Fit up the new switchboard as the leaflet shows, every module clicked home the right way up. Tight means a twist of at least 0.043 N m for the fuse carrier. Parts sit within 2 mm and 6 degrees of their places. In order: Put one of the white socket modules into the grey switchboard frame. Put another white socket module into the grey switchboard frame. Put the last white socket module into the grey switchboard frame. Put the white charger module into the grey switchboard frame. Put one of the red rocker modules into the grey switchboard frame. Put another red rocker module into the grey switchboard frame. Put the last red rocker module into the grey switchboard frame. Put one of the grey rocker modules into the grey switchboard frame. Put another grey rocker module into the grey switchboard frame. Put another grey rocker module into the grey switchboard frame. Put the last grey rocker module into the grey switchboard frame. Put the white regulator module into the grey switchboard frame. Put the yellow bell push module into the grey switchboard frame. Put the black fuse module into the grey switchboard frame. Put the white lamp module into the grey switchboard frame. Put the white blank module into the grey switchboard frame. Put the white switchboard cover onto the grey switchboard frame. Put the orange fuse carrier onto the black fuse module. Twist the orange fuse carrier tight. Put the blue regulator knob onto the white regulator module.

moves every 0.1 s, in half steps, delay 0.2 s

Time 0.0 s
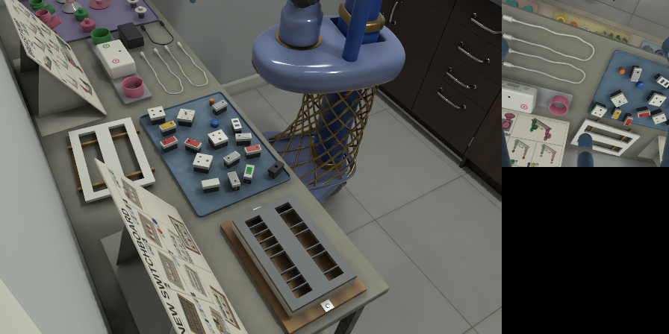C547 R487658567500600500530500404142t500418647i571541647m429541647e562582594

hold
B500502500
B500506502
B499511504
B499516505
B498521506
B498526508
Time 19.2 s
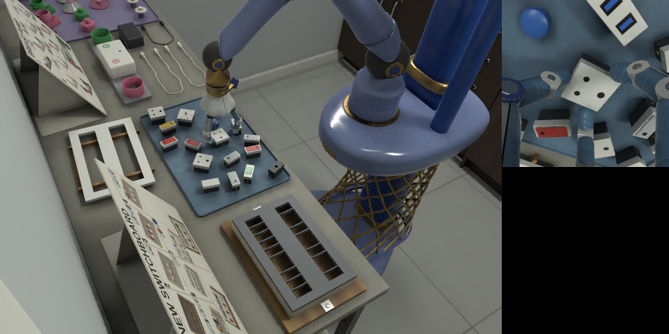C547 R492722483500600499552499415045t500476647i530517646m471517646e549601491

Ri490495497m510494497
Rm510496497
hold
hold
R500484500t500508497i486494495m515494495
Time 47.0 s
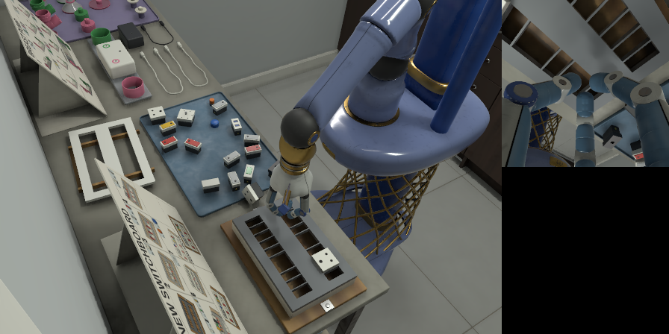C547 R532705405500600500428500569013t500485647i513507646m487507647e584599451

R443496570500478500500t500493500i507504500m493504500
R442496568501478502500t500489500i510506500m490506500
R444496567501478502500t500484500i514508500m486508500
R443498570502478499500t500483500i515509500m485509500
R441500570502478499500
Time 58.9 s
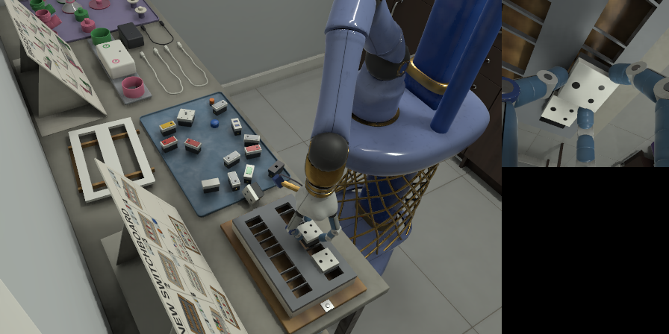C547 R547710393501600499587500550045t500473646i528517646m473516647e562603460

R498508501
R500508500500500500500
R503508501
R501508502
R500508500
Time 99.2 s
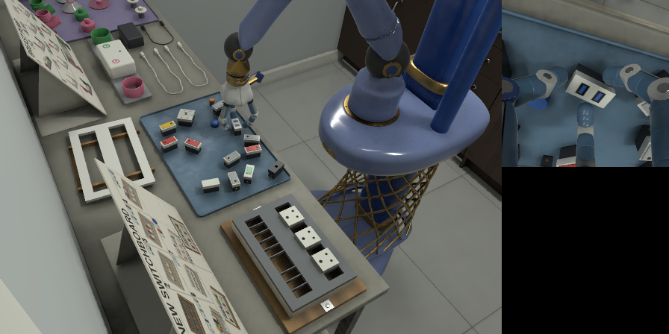C547 R505723496500600500527500404039t500473646i524514646m476514646e555596498

Rt500504500i496497500m504498500
Rt500504500i496497500m504498500
Rt500504500i496497500m504498500
Rt500499500i499500500m500499500
Rt500503499i495498498m504497498
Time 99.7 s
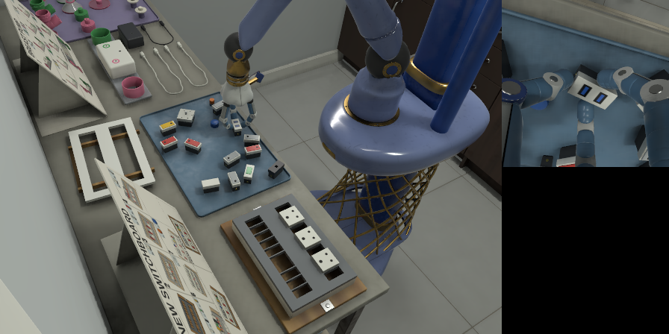C547 R505723496500600500527500404026t500479646i518510647m482511647e555596498

Rt500506497i491495495m508495495
Rt500508497i490494495m510495495
Ri491495496
hold
hold
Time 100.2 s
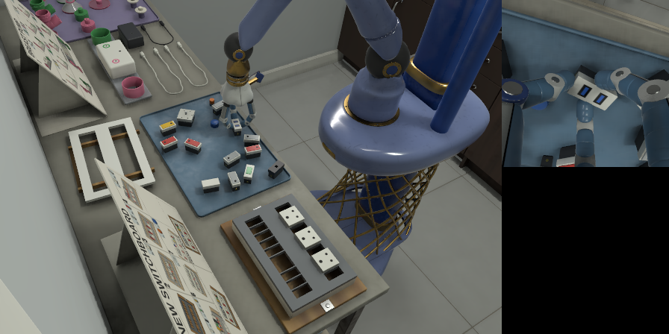C547 R505723496500600500527500404023t500480646i517509646m483510646e555596498

R500486500m508496497
R500470500
R500454500
R500444496499502498500
R509446475499512498500
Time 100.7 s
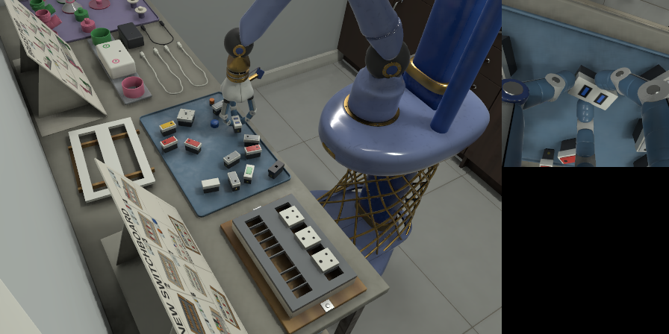C547 R505718496499600500527500404023t500481646i517509646m483510646e557595498

R517454452502522499500
R524468438502528499500
R527480435500532500500
R529486434499532498500
R530490433499532498500
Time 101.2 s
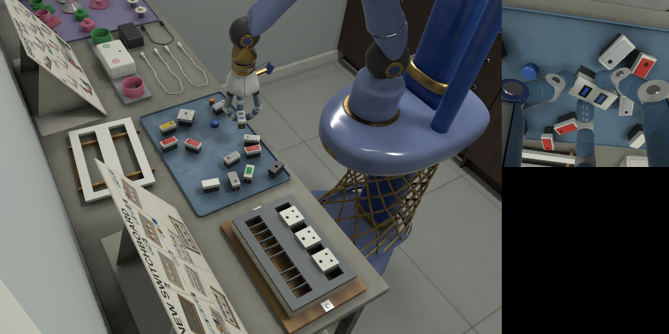C547 R509706485500600501509501400023t500481646i517509646m483510646e568589494

R529492434500532500500
R526492433500532500500
R526494433499532498500
R528496432499532498500
R528498432499532498500
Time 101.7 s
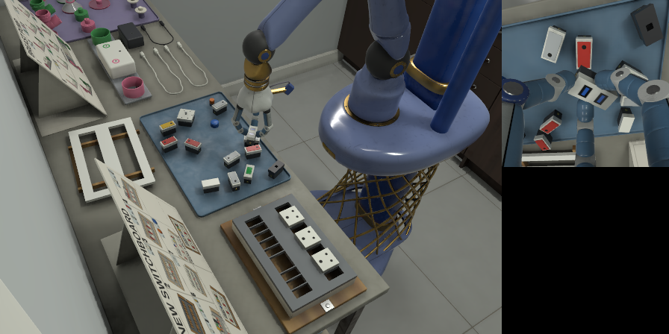C547 R517704466500600501477501403023t500481646i517509646m483510646e573587488

R528500432500532500500
R528500432500532500500
R528500432499532498500
R526500433499532498500
R527502435500532500500
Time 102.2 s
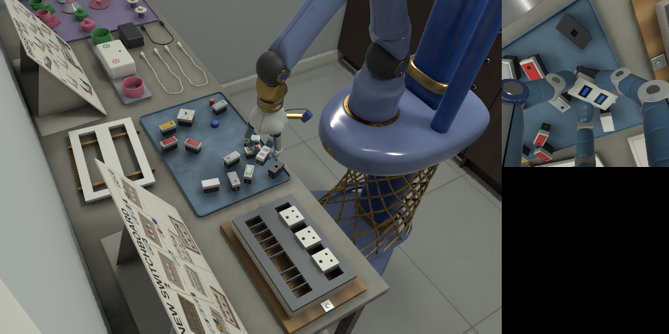C547 R524703446501600502448502414023t500481646i517509646m483510646e575588482

R529504434498532501500
R529504434497532499500
R529508434499532498500
R528510436500530500500
R523512447498526501500
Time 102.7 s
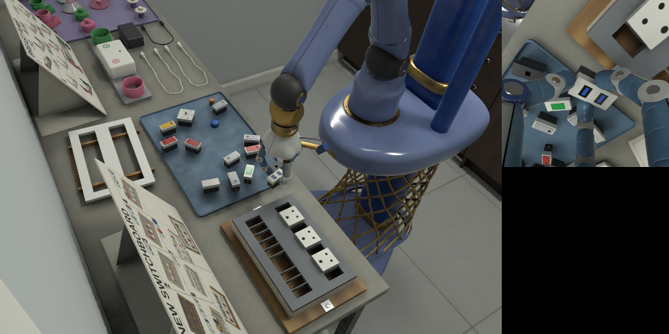C547 R532704428502600501425502434023t500481646i516509646m483510646e575590473

R515514459497520499500
R508516477499510498500
R502516490
R499510498m509497496
R498502501498500501500
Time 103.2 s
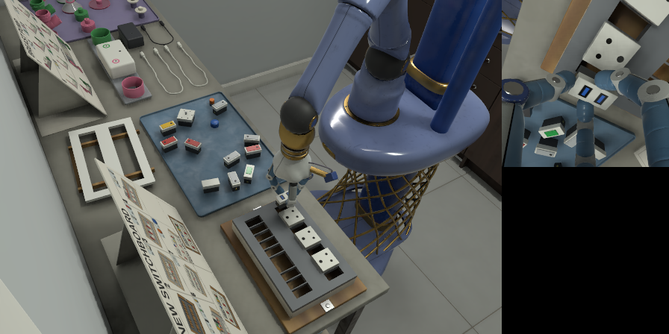C547 R536709416503600501414503449023t500481646i516509646m483510646e575594465

hold
hold
R500500500501502502500
R500502500500502506500
R500504500500502506500
